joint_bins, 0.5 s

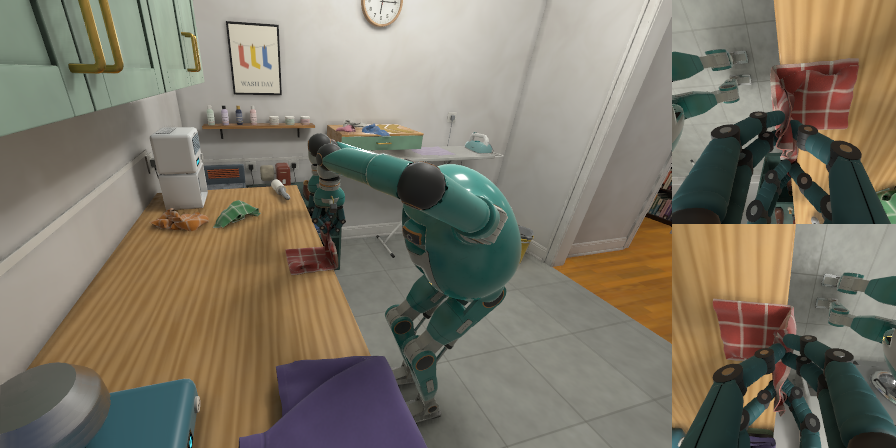R joints 124 52 -64 99 109 -98 -110, 466 -38 1005, -4 12 -99, -99 -15 2, 0, tips 0 -7 145, 12 7 147, -12 4 147. L joints 143 55 -92 99 -58 81 63, 464 35 1000, -4 -11 -99, 99 -14 -2, 0, tips 0 11 145, 12 -7 145, -12 -2 148. Torso joints 374. Base. Camera 666 847 1433, -24 -86 -44, -97 25 3

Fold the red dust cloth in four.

122 112 121 79 132 116 97 0 128 128 128 128 128 128 128 128 128 112 108 125 79 140 145 99 0 128 128 128 128 128 128 128 128 128 129 128 128 128
